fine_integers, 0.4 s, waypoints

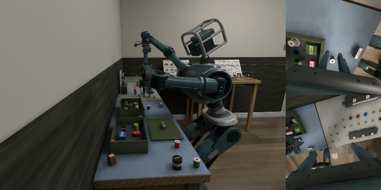R 382 -336 319, 0 0 -100, 0 -100 0, 110. L 395 -76 85, 1 0 -100, -100 0 -1, 28. Base. Camera 506 1070 400, -7 -96 -26, -100 7 0
38150,-33551,31873,-31407,-1,8,11000,39494,-7646,8464,-22196,22167,-120,2843,0,0,0

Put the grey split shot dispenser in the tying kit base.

38150,-33540,31867,-31415,0,2,11000,28845,-8158,5962,-21987,22461,-13,2843,-3,2,0
